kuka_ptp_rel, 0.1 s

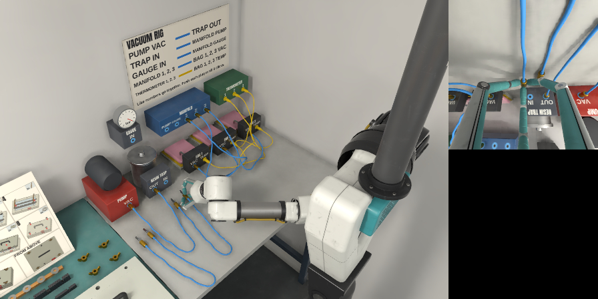R joints 14 13 -46 94 -19 -71 1, 631 -94 34, 69 -13 -71, 50 79 35, 12, tips 0 -12 199, 12 8 200, -8 5 198. Torso joints 533. Base. Camera -149 555 1101, 51 -57 -64, -74 -67 0

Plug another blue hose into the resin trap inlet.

PTP_REL {A1 0.04, A2 0.02, A3 0.04, A4 0.20, A5 0.09, A6 -0.18, A7 -0.12}
GRIP(0.0)
